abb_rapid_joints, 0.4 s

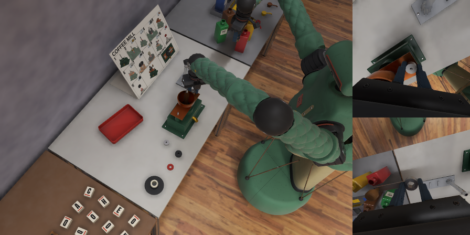R joints 116 67 -84 130 -62 106 -91, 509 -303 242, 0 0 -100, 38 93 0, 34. L joints 141 17 -135 108 135 -60 172, 687 2 141, 0 0 -100, -92 -40 0, 26. Torso joints 480. Camera 691 897 1384, 4 -51 -86, -99 -15 4
T_ROB_R: MoveAbsJ [116.4,67.1,-83.9,130.1,-62.2,105.7,-90.5], vmax, fine, tool0;
T_ROB_R: g_MoveTo 33.7;
T_ROB_L: MoveAbsJ [140.9,16.6,-134.6,108.0,135.2,-59.6,171.9], vmax, fine, tool0;
T_ROB_L: g_MoveTo 26.1;
Set_torso [480.0];

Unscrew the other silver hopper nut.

T_ROB_R: MoveAbsJ [116.5,67.1,-83.9,130.1,-62.1,105.9,-90.5], vmax, fine, tool0;
T_ROB_R: g_MoveTo 0.4;
T_ROB_L: MoveAbsJ [140.8,16.6,-134.4,108.0,135.2,-59.7,171.5], vmax, fine, tool0;
T_ROB_L: g_MoveTo 41.1;
